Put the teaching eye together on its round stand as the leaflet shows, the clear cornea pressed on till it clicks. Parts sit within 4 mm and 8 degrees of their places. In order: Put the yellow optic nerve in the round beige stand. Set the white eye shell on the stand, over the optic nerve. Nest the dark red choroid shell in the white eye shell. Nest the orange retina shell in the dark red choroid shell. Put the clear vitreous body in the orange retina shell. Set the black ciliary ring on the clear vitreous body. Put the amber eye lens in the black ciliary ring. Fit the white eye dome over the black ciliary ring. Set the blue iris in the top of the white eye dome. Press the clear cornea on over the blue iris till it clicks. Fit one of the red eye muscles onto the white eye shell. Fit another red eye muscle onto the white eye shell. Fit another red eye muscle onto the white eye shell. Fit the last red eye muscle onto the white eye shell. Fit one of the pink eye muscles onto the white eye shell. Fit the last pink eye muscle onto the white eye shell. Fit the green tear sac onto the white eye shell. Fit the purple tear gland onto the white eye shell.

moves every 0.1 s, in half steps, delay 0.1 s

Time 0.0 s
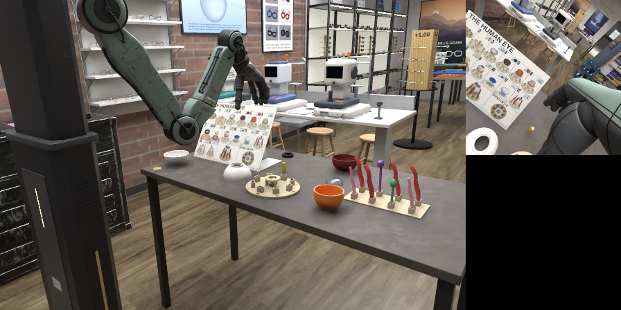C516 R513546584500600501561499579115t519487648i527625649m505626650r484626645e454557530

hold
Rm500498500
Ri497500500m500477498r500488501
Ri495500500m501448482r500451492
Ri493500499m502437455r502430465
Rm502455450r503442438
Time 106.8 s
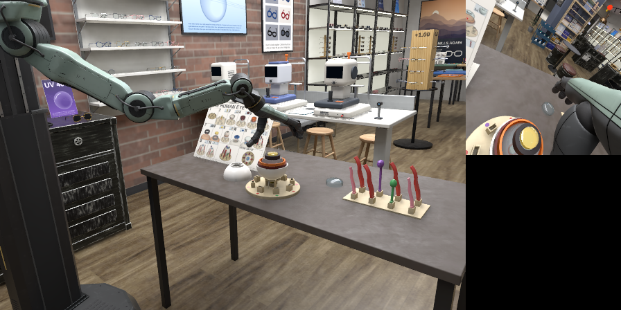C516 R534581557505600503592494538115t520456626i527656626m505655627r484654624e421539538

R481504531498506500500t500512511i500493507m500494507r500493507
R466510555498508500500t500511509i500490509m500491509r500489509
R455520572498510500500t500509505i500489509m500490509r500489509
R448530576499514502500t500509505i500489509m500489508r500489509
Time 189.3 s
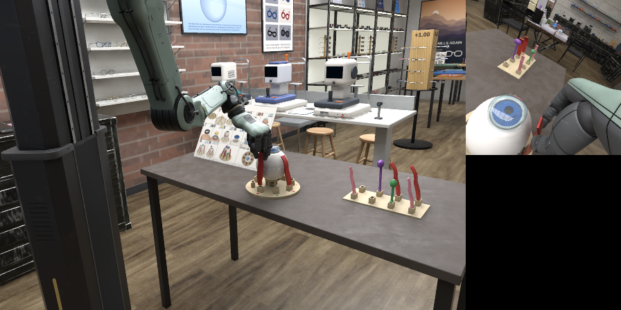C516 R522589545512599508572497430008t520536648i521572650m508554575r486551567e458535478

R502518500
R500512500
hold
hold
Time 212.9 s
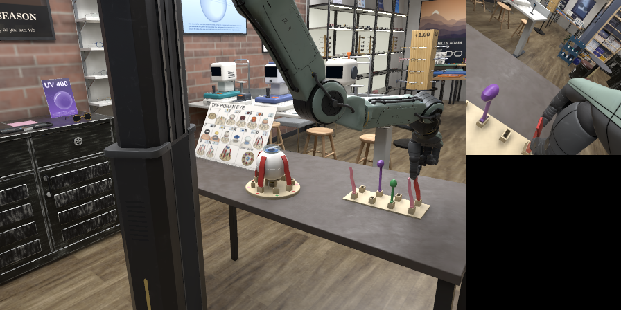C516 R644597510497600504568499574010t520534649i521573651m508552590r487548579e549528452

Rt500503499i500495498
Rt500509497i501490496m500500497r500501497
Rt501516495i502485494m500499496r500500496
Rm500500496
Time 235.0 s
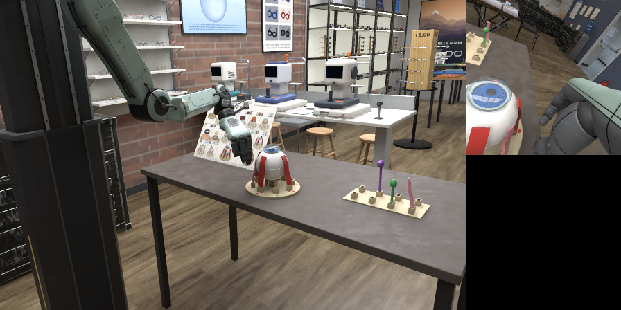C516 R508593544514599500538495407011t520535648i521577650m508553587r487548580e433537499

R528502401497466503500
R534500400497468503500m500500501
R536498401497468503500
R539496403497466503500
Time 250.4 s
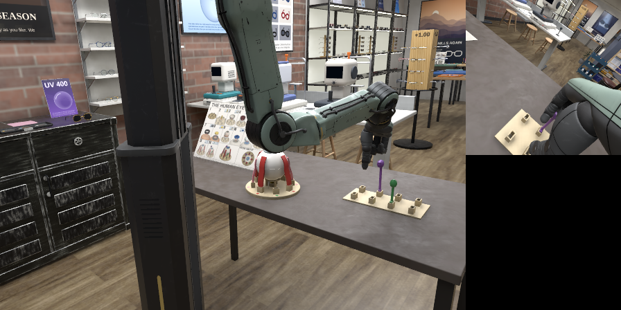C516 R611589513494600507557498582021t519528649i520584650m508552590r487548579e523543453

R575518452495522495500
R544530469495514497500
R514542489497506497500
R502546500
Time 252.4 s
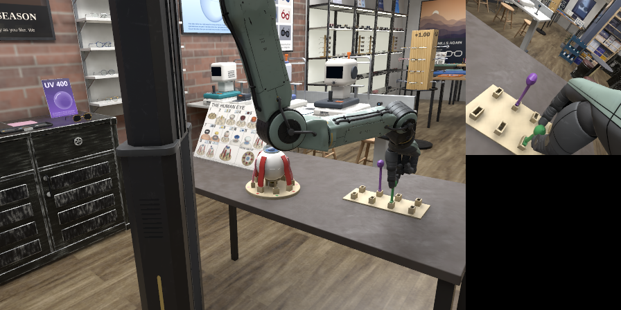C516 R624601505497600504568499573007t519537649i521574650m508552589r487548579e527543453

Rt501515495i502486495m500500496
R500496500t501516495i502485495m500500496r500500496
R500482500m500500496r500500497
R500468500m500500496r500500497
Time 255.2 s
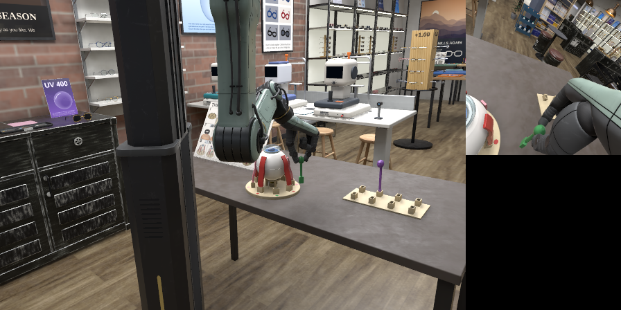C516 R550587532503600504598497520006t520539648i521573650m509554576r487552568e502545437

R430510527503520503500
R446512523501516504500
R470508513499510504500
hold
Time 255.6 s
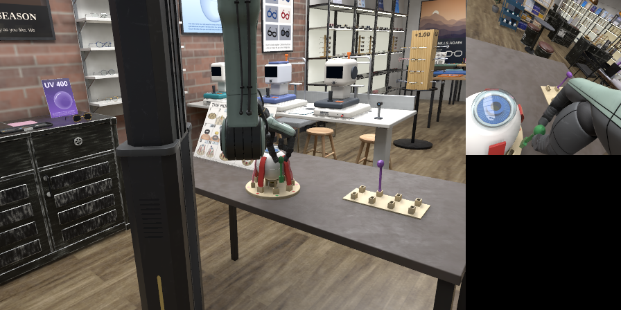C516 R536589538503600506600496506006t520539648i521573650m509554576r487552568e504545443

hold
hold
hold
hold
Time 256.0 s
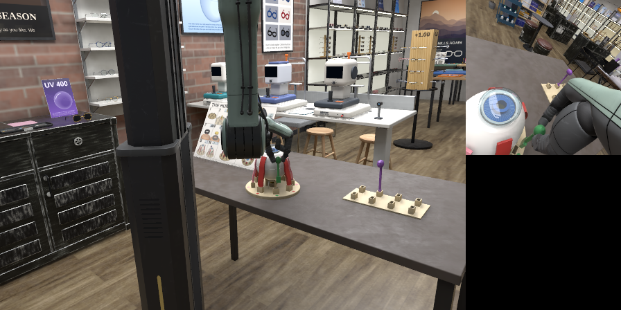C516 R536589538502600506600498505006t520539648i521573650m509554576r487552568e504545443

R497506503
R491514504500502502500
R491516504
R493514504502502500500
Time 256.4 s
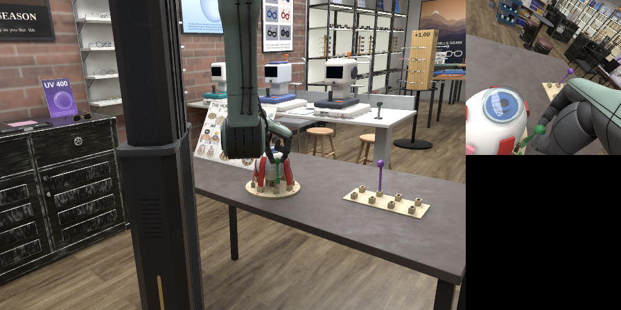C516 R535591538501600506600499504006t520539648i521573650m509554576r487552568e504546444

R494508501
hold
R500500500
hold
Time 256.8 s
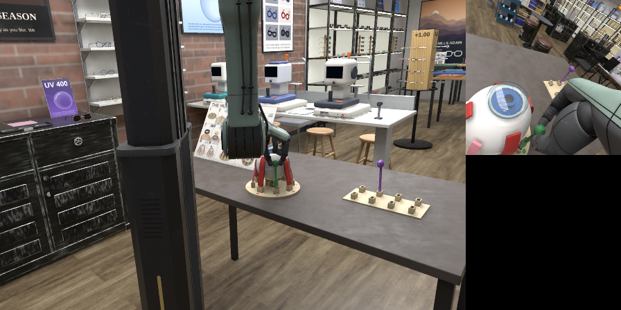C516 R534592539502600507600498503006t520539648i521573650m509554576r487552568e504545444

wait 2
R500506500
R500512498
R500516498
R500516500
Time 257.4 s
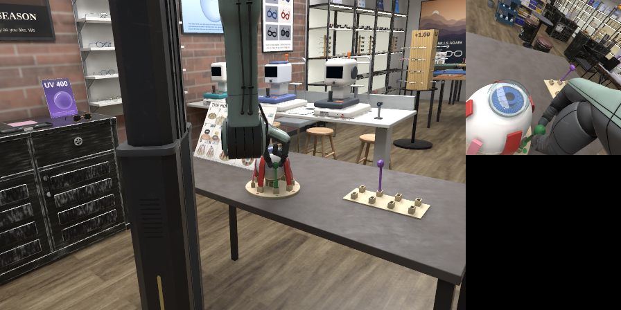C516 R534595539502600507600498503006t520539648i521573650m509554576r487552568e504545444

hold
R500502500
hold
hold
R500516500
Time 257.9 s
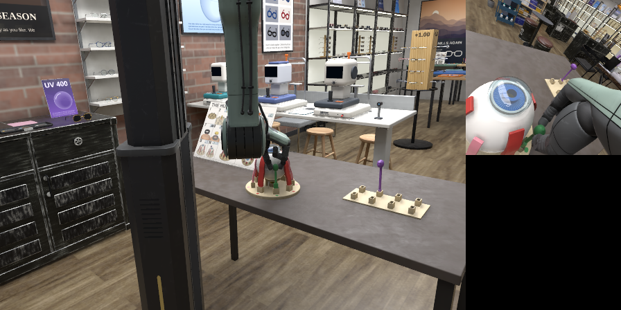C516 R534596539502600507600498503006t520539648i521573650m509554576r487552568e504545443

R500528500t501511497i502489497
R500520500t500504499i500496499
R500508500t500499500i500501500
hold
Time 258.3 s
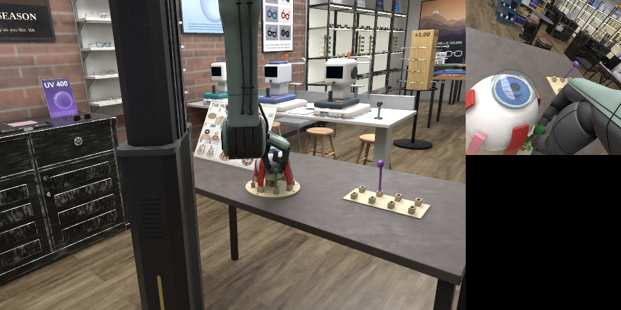C516 R534600539502600507600498503007t519538649i521574650m509554576r487552568e504545443

Rt500499500
Rt500499500i500501500
R500498500t500497500i499503500
R501480494t500494500i499506500m500498503r500499503
R505458486t500498500i499502500m500498505r500498506
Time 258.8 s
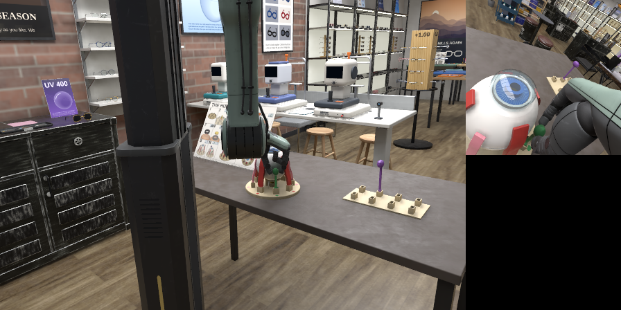C516 R534598538502600507600498503013t519534649i520578650m509554577r487551569e504545443

R522446480498496500500t500497500i499503500m500497506r500497508
R546446477498490500500t500495500i499505500m499500507r500498507
R569462480498484500500t500491500i499509500r500499505
R587480486498482500500t500491500i499508500m500500503r500500503
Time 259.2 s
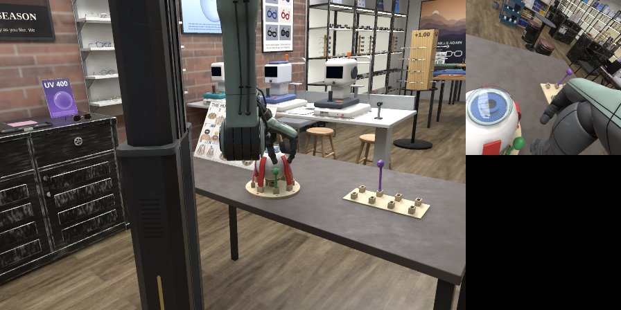C516 R541588534501600506600499509019t519530649i520583650m508552584r487548577e503545440

R594486490500480498500i500505500m500500503r500500502
R595488492500478498500
R597488492500478498500m500500503
R597490494501478498500m500501502
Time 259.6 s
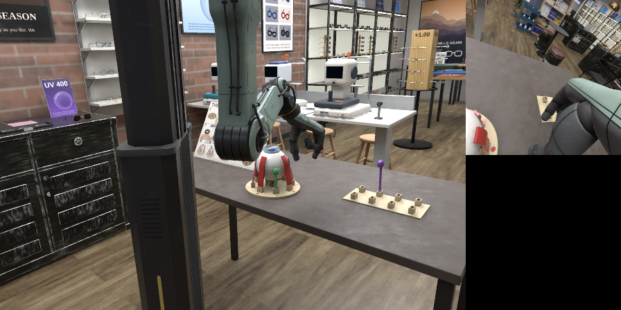C516 R565585532498600505596500527030t519522649i520590650m508552588r487548580e501545441

R597492494501476498500
R601492495501474496500
R603492494500474498500m500500501
R608490495500472498500
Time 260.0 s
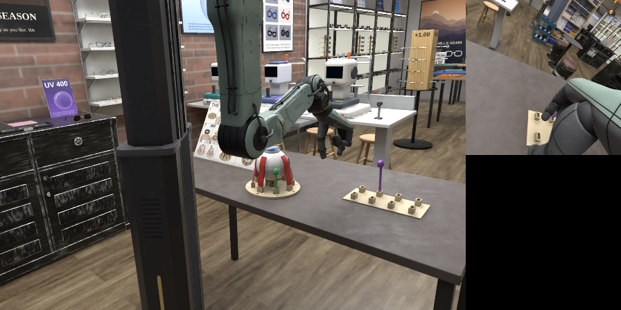C516 R587583530498600504589500546030t519522649i520590650m508553589r487548580e506545449

R610490497501472498500
R610494497502472500500
R610496497502470500500
R606500496500472498500
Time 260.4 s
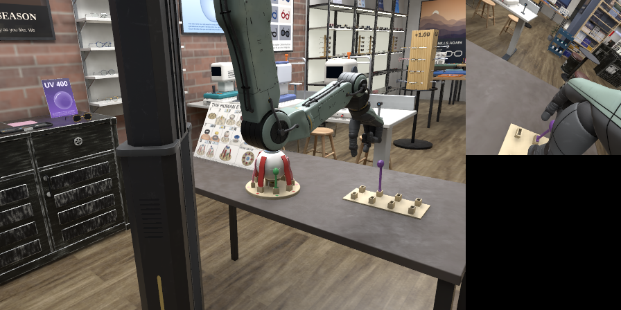C516 R611582530496600505576500565030t519522649i520590650m508552590r487548580e523543459

R591506495500476498500
R552524496501486498500
R516540498
R498546500500500498500
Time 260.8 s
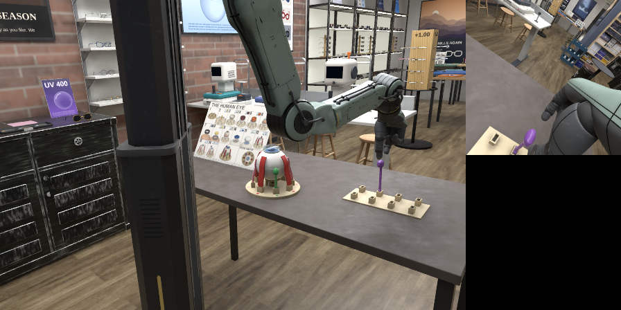C516 R624587529496600504568499573030t519522649i520590650m508552590r487548580e534540462

R496542501
R498526500
hold
hold
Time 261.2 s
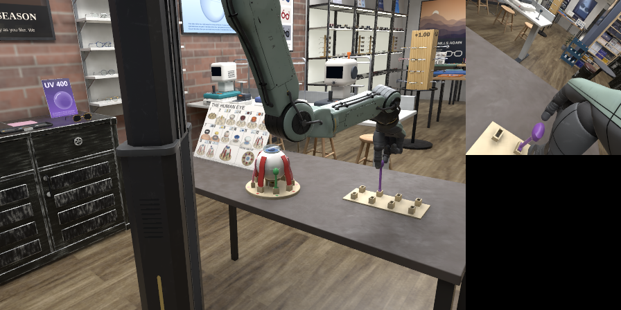C516 R624593529497600504568499573030t519522649i520590650m508552590r487548580e533540462

hold
Rt501502500i500497500
R496498501t500505500i500494500
Rt500505500
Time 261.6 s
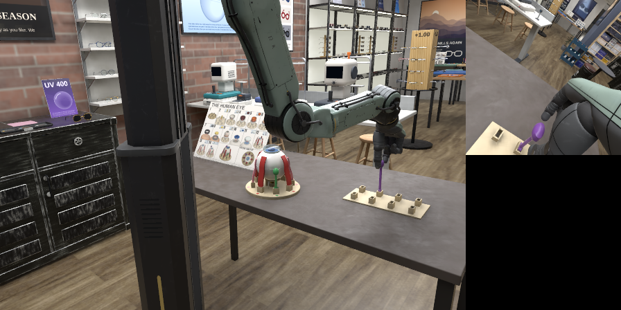C516 R624592529497600504568499573029t519523649i520589650m508552590r487548580e533540462

Rt500504500i500494500
Rt500504500i500494500
Ri501494500
Rt500504500i501494500
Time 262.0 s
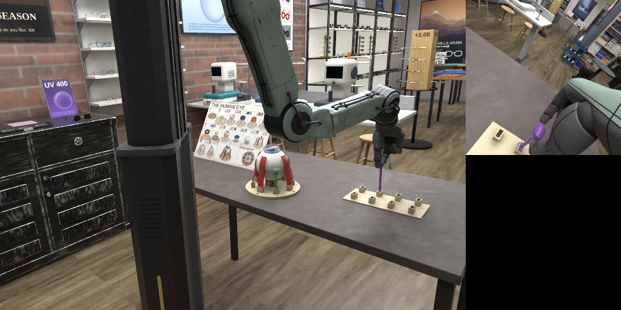C516 R623592529497600504568499573018t519529649i520580650m508552590r487548580e533540461

Rt500504500i501494500
Rt500502500i500496499
Rt501508498i501491497m500500497r500500498
Rt501514497i502486496m500499496r500500496
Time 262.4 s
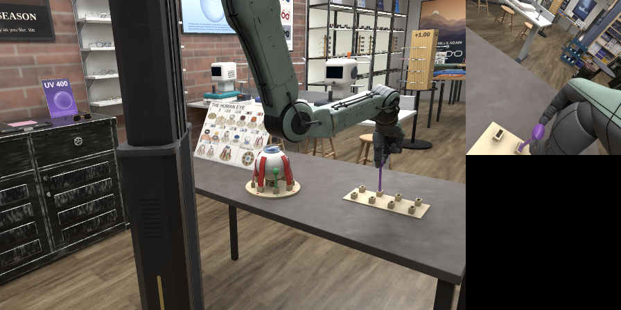C516 R623592529497600504568499573016t520529649i521577650m508553589r487548579e533540461

R500498500t501516496i502486496
R500484498t501517496i502485496m500500496r500500496
R498468499m500500496r500500497
R498462500m500500496r500500497
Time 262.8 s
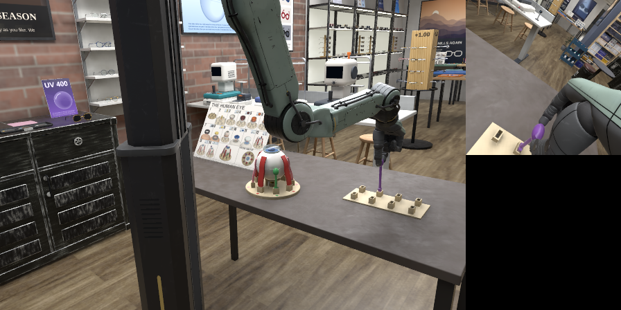C516 R623589529497600504568499573015t519531649i521577650m508552584r487549574e532540461

R500464500m500500496r500501497
R502478500
Rm500500496r500501497
hold
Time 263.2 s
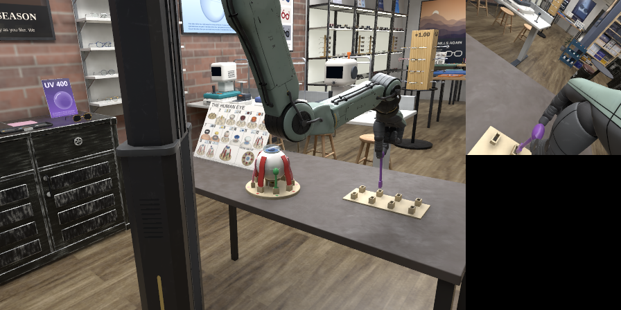C516 R623584529497600504568499573015t519531649i521577650m508552579r487550571e533540462

Rm500501497r500501497
R499498502500498502500
R495496505500490502500
R491492512500482500500m500501499r500501499
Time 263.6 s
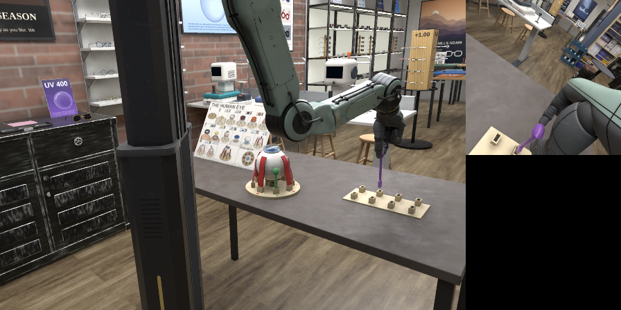C516 R623584529496600504567499575015t519531649i521577650m508553576r487551568e533540462

R477490526502472501500
R466490541502466501500
R458490549500466502500
R453488552500464502500
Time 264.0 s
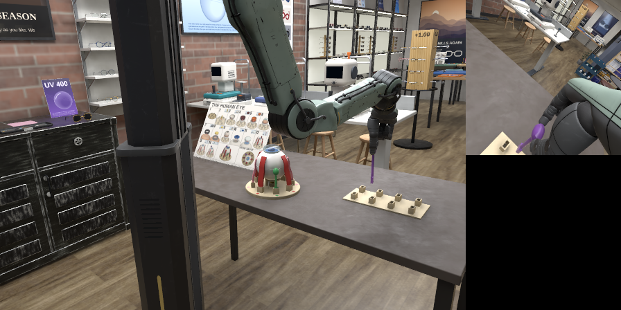C516 R616581537495600504546499589015t519531648i521577650m508554576r487551567e536539465

R452490550500464500500
R452494548500464500500
R451494544500464500500
R452494542500466500500
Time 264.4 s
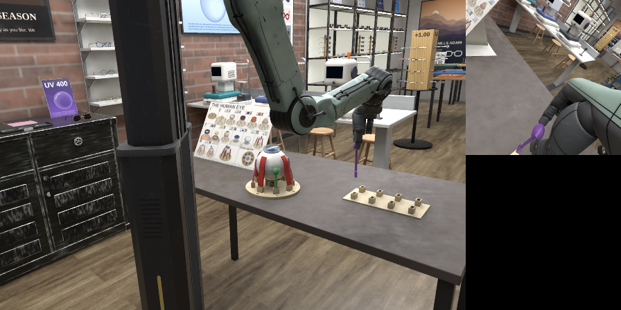C516 R605580548495600502519500598015t519531648i521577650m508554576r487551567e537537469

R450496542502466500500
R452496540502464500500
R453494536500464498500
R451492536500466498500
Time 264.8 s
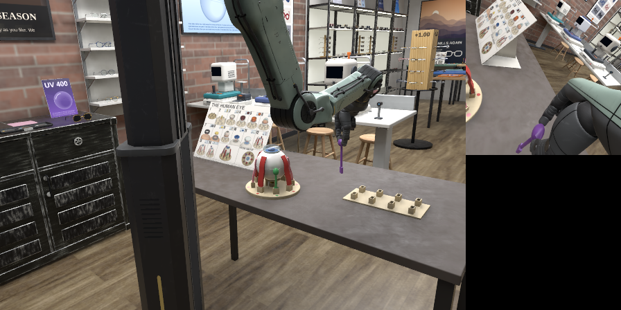C516 R594579557496600500492499600015t519531648i521577650m508554576r487551567e538535474

R451494534502466500500
R452494534502464500500
R452494532502464500500
R453496529500466500500
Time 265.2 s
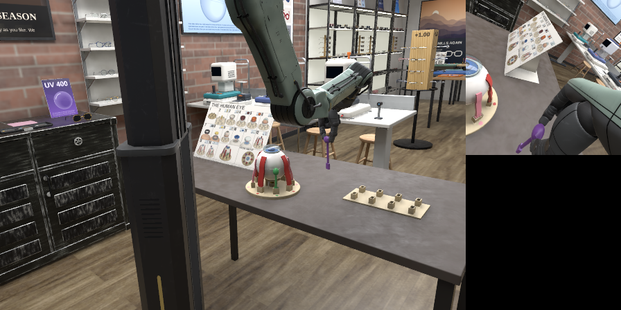C516 R583578564497600500465499594015t519531648i521577650m508554576r487551567e539534479

R452494530500466498500
R451496528501464498500
R451496528502464500500
R449496526502466501500
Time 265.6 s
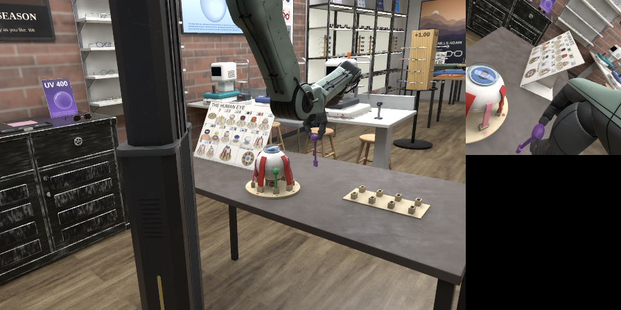C516 R572577571499600500441499581015t519531648i521577650m508554576r487551567e539531486

R448496524500466502500
R448496524500464500500
R446496523500464500500
R445496521500466500500
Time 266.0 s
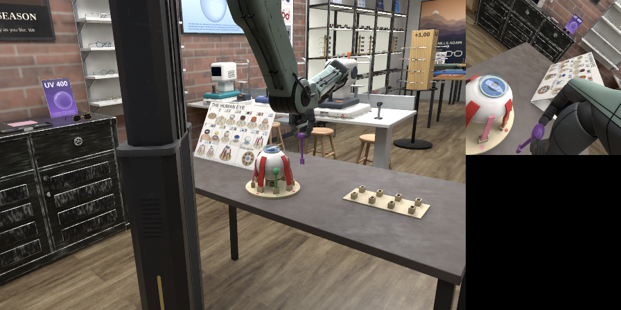C516 R562576576499600500423499564015t519531648i521577650m508554576r487551567e538529491

R444496517500466502500
R442498516499464502500
R442498516497464503500
R439500512497466503500
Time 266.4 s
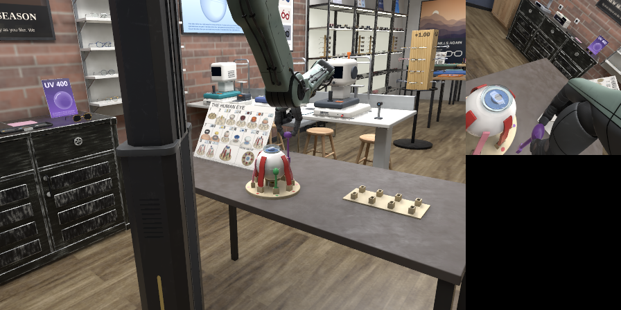C516 R547576580498600499407499537015t519531648i521577650m508554576r487551567e535524500

R438502508495466503500
R439506504492466502500t503516496
R446510498492466502500
R453516491492468502500
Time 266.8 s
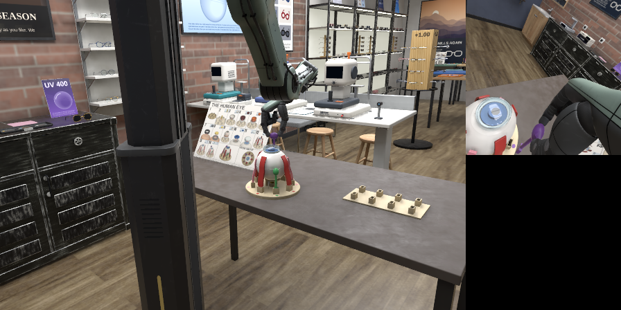C516 R534577580498600493401499511015t520531648i521577650m508554576r487551567e531520508

R471514490494476501500
R488514491496484501500
R497508495498492500500
hold
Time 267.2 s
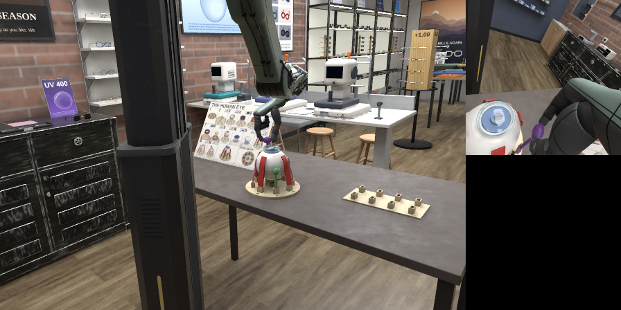C516 R530580579499599490400499498015t520531648i521577650m508554576r487551567e529519510

hold
R500498500500500500500
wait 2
R505508497500498500500
R509514496500498502500
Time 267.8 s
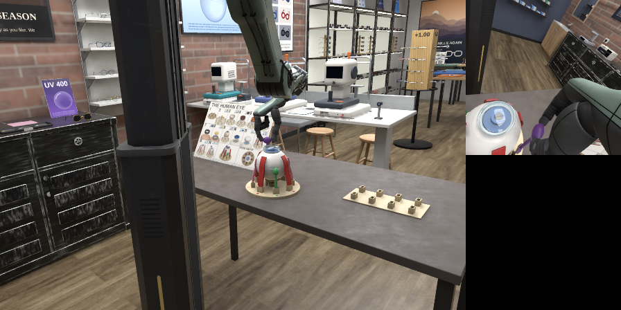C516 R530580579499599490400499497015t520531648i521577650m508554576r487551567e530518511

R510516498500498502500
R510514500t501515496
R506510499500498500500
hold
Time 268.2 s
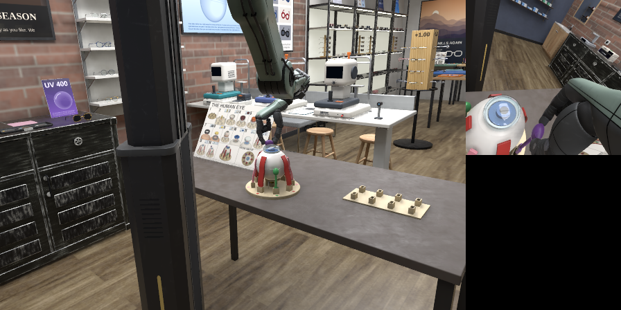C516 R532584578498599490400498496015t520531648i521577650m508554576r487551567e531517512

hold
R500498500
hold
hold
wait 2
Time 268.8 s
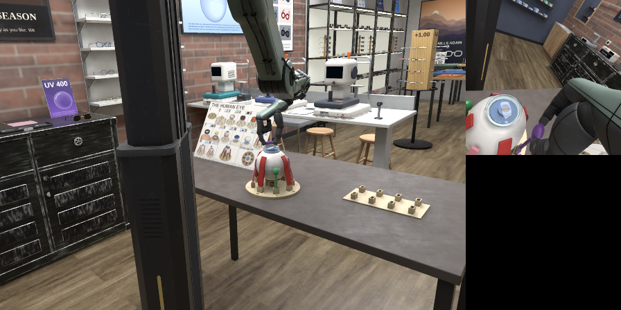C516 R532584578498599490400498495015t520531648i521577650m508554576r487551567e531517512

R502498501
hold
R500500500
hold
hold
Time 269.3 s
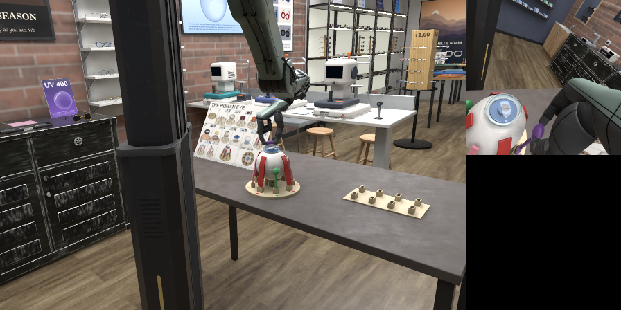C516 R533584578498599490400498495015t520531648i521577650m508554576r487551567e531517512

R498502499
R498506499
R500508500
R500510500t500515496i503484495
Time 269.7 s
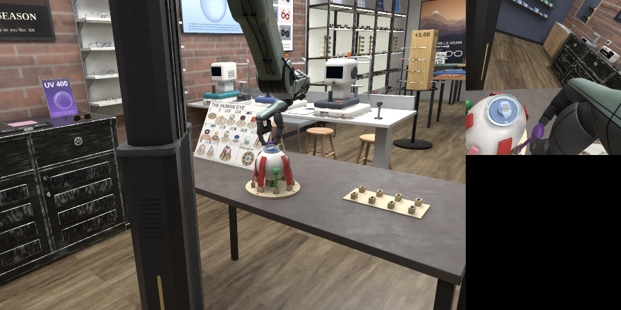C516 R532584578498599490400498495015t520531648i521577650m508554576r487551567e531517512

R500514500
R500514500
hold
hold
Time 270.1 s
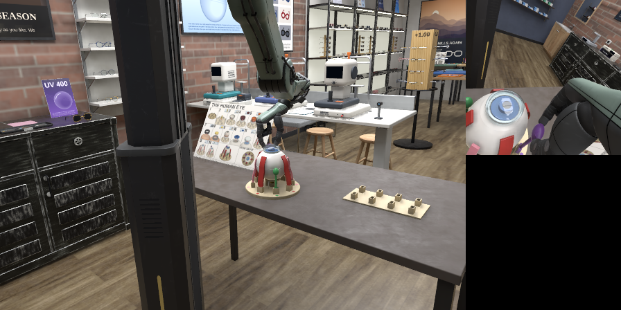C516 R532587578498599489400498495015t519531648i521576650m508554576r487551567e531516513

hold
R500514500
R500526500t501512498i501488497
R500520500t500504499i500496499
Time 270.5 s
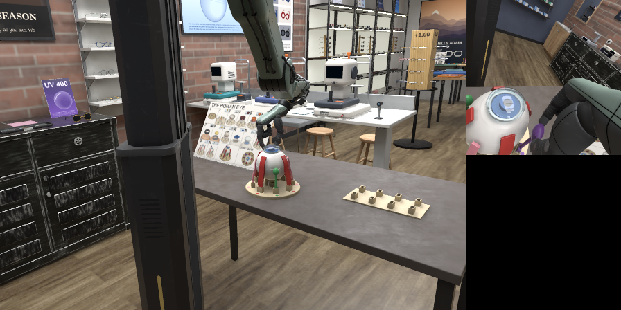C516 R532590578498599490400498495015t519531648i521576650m508554576r487551567e532515513

R500510500t500499500i500501500
hold
Rt500499500
Rt500499500i500501500
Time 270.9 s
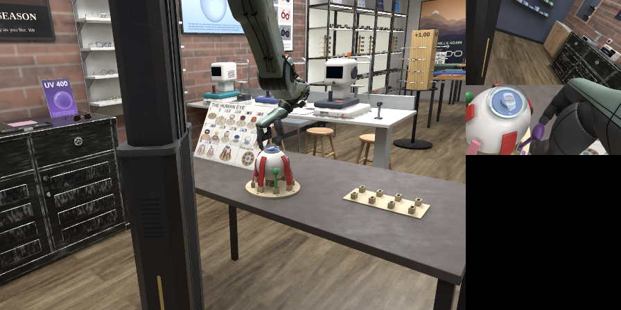C516 R532591578498599490400498496018t519529648i521578650m508554576r487551567e532515514

R500498500t500497500i500503500
R499484504t500493500i499509500m500499504r500499504
R498466511t500494500i499509499m500499507r500498506
R500452516500506500500t500498500i499505499m500500507r500499507
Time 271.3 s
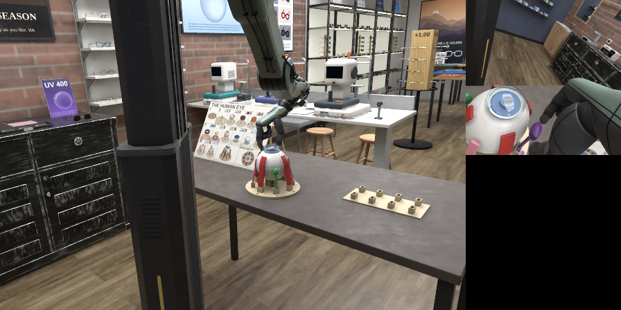C516 R532588580498599490400498495027t519523648i520586650m508553580r487550571e531515514

R499444523502512500500t500501500i499501500m500500507r500499507
R500440535506520499500t500502500m500500506r500499506
R498436546510528498500m500499505r500499504
R498426546510530498500m499500503
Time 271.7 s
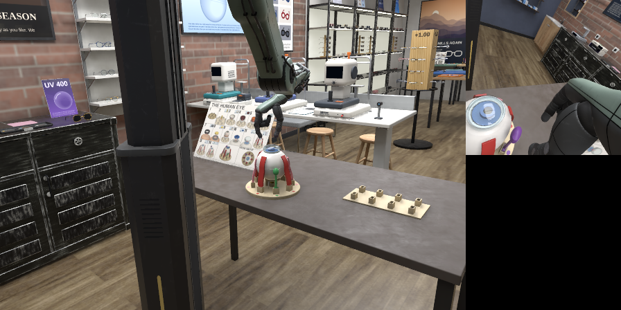C516 R532574587498600494401499511026t519525648i519588650m508553588r487549579e531516513

R497422538510530498500r500500501
R496432528508524498500
R496450519504518499500m500500501
R499472513
